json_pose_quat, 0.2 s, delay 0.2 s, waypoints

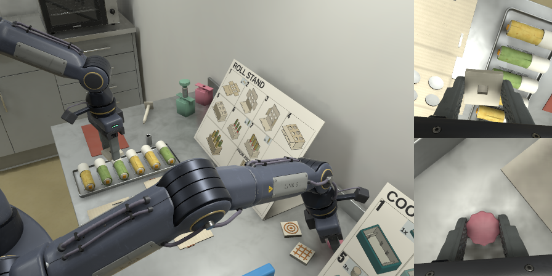R 704 -399 901, 28 -29 -91, -71 -70 0, 37. L 396 118 1024, 0 0 -100, -1 100 0, 43. Base. Camera 111 -643 1610, 51 63 -58, 78 -63 -1
{"right": {"position": [0.704, -0.399, 0.901], "rotation": [0.083, 0.902, -0.379, 0.192], "gripper": 0.037}, "left": {"position": [0.396, 0.118, 1.024], "rotation": [0.000, -0.003, 1.000, -0.001], "gripper": 0.043}, "base": [0.000, 0.000, 0.000]}

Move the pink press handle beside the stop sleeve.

{"right": {"position": [0.696, -0.393, 0.941], "rotation": [0.082, 0.902, -0.379, 0.190], "gripper": 0.032}, "left": {"position": [0.397, 0.117, 1.024], "rotation": [0.001, -0.003, 1.000, -0.007], "gripper": 0.037}}
